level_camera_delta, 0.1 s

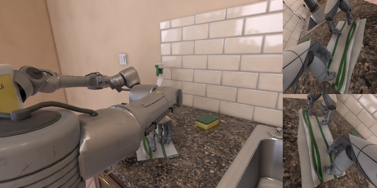R 37 355 531, -5 100 -6, 56 8 83, 46, tips 14 20 134, 25 82 135, 6 82 135, -11 83 132. L -2 346 713, -7 100 5, -83 -8 55, 46, tips 14 -20 134, 25 -82 135, 6 -81 135, -11 -82 131. Camera 1284, -2 28 96, 100 7 0

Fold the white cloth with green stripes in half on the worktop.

R500501500500500500501t500501500i500501501m500501501r500500500 L500500504500501500499t500500500m500500500r500500500
